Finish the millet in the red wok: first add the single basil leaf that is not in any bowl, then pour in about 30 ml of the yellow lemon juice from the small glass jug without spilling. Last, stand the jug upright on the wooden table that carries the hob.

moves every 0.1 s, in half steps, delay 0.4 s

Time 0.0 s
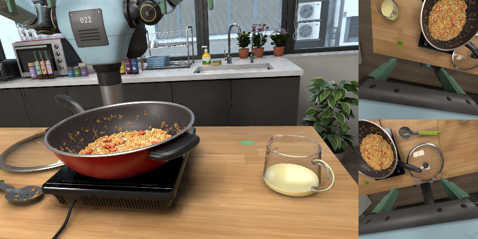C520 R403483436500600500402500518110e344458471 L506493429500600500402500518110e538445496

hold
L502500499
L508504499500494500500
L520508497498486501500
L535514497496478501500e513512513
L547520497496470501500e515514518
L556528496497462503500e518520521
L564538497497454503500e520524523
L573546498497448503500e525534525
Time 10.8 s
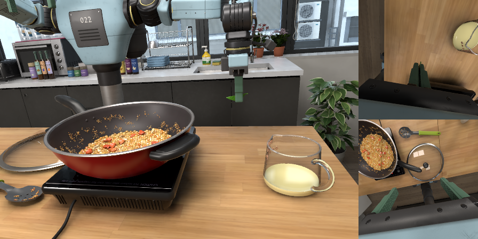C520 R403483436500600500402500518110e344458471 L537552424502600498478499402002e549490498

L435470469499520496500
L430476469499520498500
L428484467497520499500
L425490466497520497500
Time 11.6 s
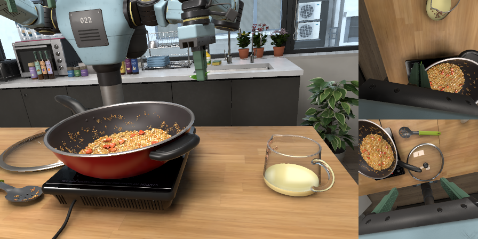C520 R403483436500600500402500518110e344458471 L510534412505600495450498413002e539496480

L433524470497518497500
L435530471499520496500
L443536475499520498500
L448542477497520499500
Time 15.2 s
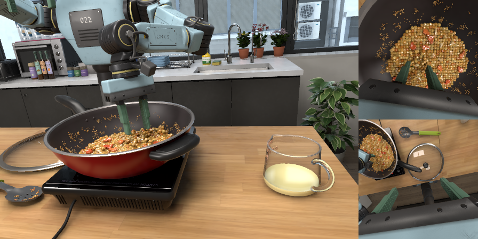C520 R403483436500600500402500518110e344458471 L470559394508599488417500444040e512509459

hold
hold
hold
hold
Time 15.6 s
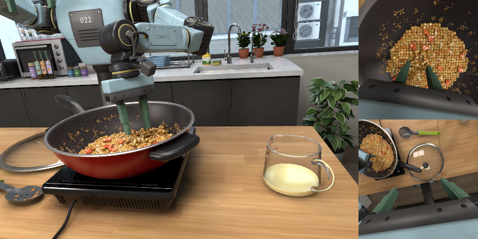C520 R403483436500600500402500518110e344458471 L470559394508599488417500444040e512509459

hold
hold
hold
hold
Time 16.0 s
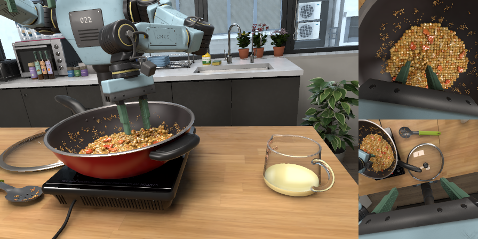C520 R403483436500600500402500518110e344458471 L470559394508599488417500444040e512509459

hold
hold
hold
hold
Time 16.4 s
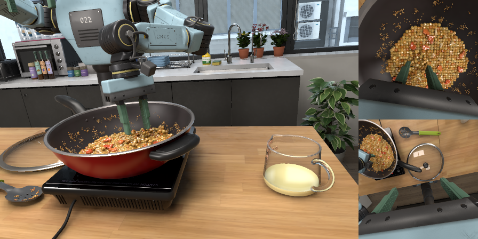C520 R403483436500600500402500518110e344458471 L470559394508599488417500444040e512509459

hold
hold
hold
hold
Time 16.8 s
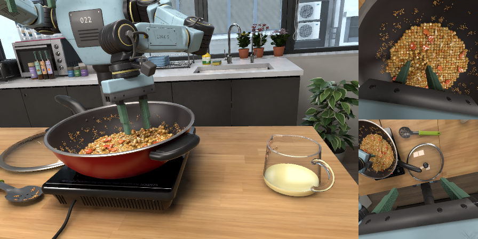C520 R403483436500600500402500518110e344458471 L470559394508599488417500444040e512509459

hold
hold
hold
hold
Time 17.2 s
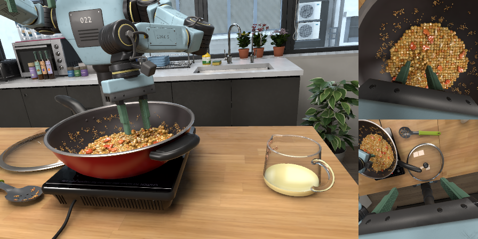C520 R403483436500600500402500518110e344458471 L470559394508599488417500444040e512509459

hold
hold
hold
hold
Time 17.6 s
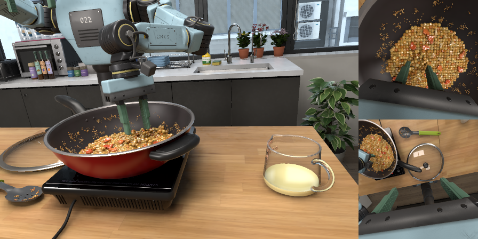C520 R403483436500600500402500518110e344458471 L470559394508599488417500444040e512509459

hold
hold
hold
hold
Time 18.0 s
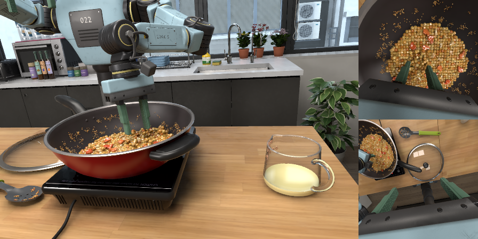C520 R403483436500600500402500518110e344458471 L470559394508599488417500444040e512509459

hold
hold
hold
hold
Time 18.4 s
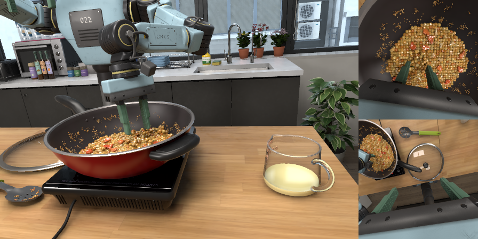C520 R403483436500600500402500518110e344458471 L470559394508599488417500444040e512509459

hold
hold
hold
hold
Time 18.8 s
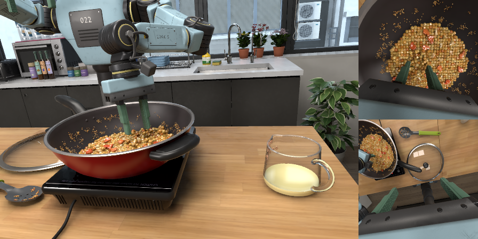C520 R403483436500600500402500518110e344458471 L470559394508599488417500444040e512509459

hold
hold
hold
hold
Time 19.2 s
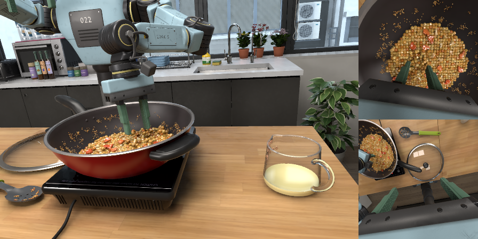C520 R403483436500600500402500518110e344458471 L470559394508599488417500444040e512509459

hold
hold
hold
hold
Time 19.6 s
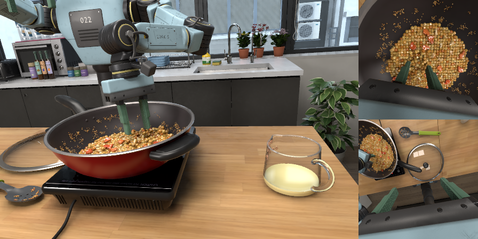C520 R403483436500600500402500518110e344458471 L470559394508599488417500444040e512509459

hold
hold
hold
hold
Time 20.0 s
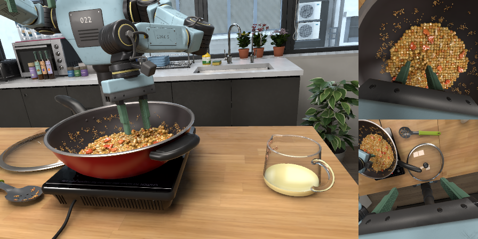C520 R403483436500600500402500518110e344458471 L470559394508599488417500444040e512509459

hold
hold
hold
hold
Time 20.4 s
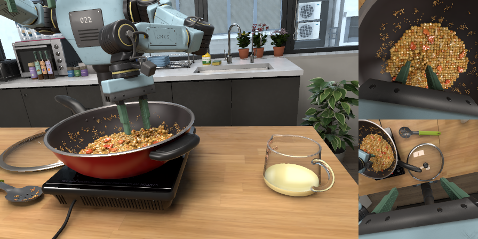C520 R403483436500600500402500518110e344458471 L470559394508599488417500444040e512509459

hold
hold
hold
hold
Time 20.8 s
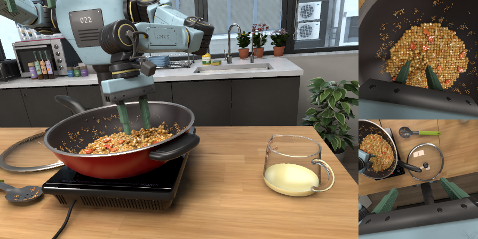C520 R403483436500600500402500518110e344458471 L470559394508599488417500444040e512509459

hold
hold
hold
hold
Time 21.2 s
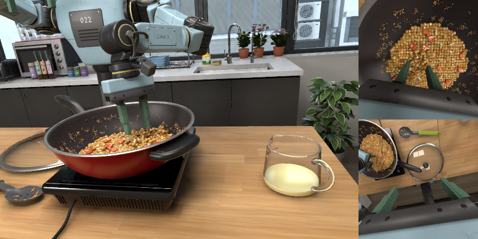C520 R403483436500600500402500518110e344458471 L470559394508599488417500444040e512509459

hold
hold
hold
hold
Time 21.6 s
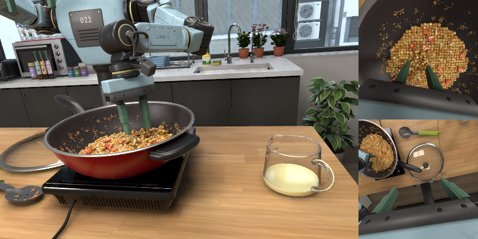C520 R403483436500600500402500518110e344458471 L470559394508599488417500444040e512509459

hold
hold
hold
hold
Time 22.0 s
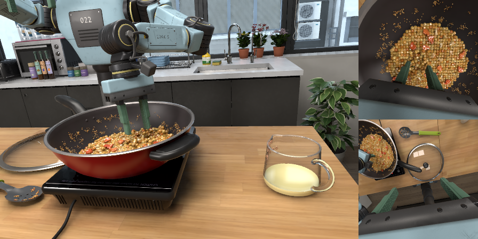C520 R403483436500600500402500518110e344458471 L470559394508599488417500444040e512509459

hold
hold
hold
hold
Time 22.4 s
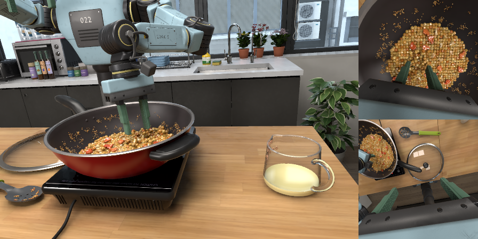C520 R403483436500600500402500518110e344458471 L470559394508599488417500444040e512509459

hold
hold
hold
hold
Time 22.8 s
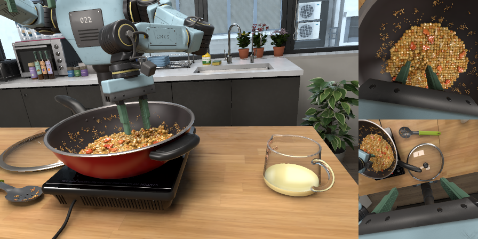C520 R403483436500600500402500518110e344458471 L470559394508599488417500444040e512509459

hold
hold
hold
hold
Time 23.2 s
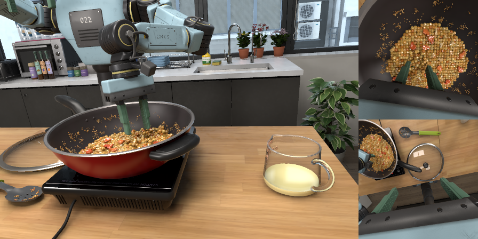C520 R403483436500600500402500518110e344458471 L470559394508599488417500444040e512509459

hold
hold
hold
hold
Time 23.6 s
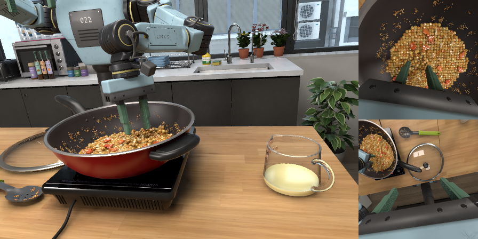C520 R403483436500600500402500518110e344458471 L470559394508599488417500444040e512509459

hold
hold
hold
hold
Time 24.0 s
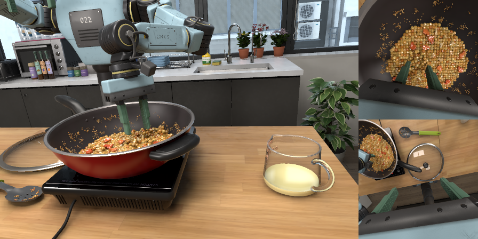C520 R403483436500600500402500518110e344458471 L470559394508599488417500444040e512509459

hold
hold
hold
hold
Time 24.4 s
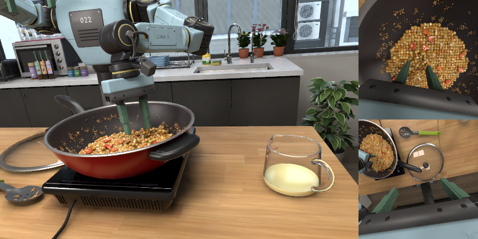C520 R403483436500600500402500518110e344458471 L470559394508599488417500444040e512509459

hold
hold
hold
hold
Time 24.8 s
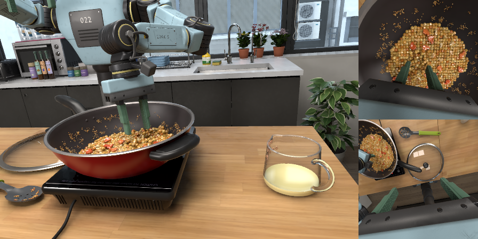C520 R403483436500600500402500518110e344458471 L470559394508599488417500444040e512509459

hold
hold
hold
hold
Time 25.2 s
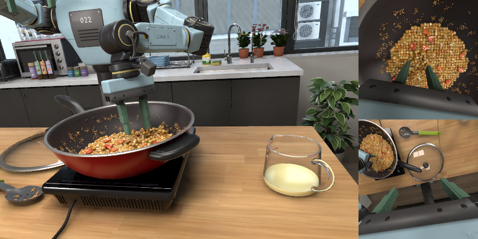C520 R403483436500600500402500518110e344458471 L470559394508599488417500444040e512509459

hold
hold
hold
hold
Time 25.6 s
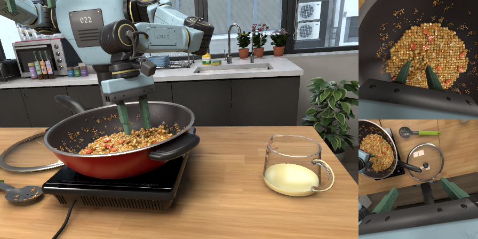C520 R403483436500600500402500518110e344458471 L470559394508599488417500444040e512509459

hold
L500498500
L500492500
L500484500
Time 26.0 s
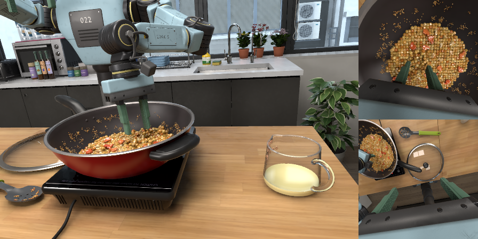C520 R403483436500600500402500518110e344458471 L470559394508599488417500444040e512509459

L501474502
L503466503
L507458502
L511452502
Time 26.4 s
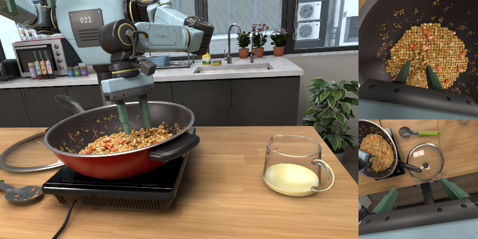C520 R403483436500600500402500518110e344458471 L470558394508599488417500444040e512509459

L522448501498500501500
L530448501496502499500
L540450499493504498500
L547456497492506496500
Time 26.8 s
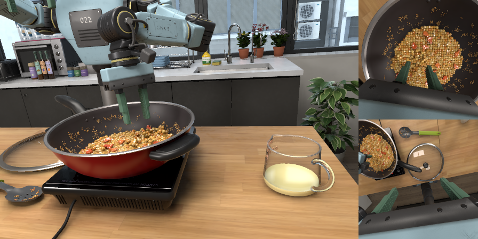C520 R403483436500600500402500518110e344458471 L471551395508599488417500444040e513507459

L555462494491506497500
L559470493489506498500
L565480493489506498500
L571488491491506497497e541482533
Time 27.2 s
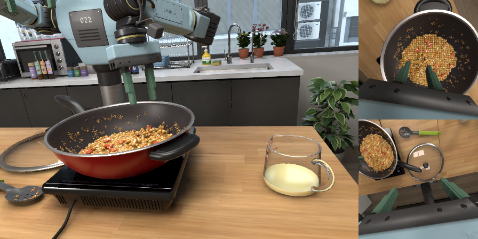C520 R403483436500600500402500518110e344458471 L477540395508598485417499445040e518502460

L575496490491506497500
L575502490489506498500
L576512489489506498500
L578516486491506497500
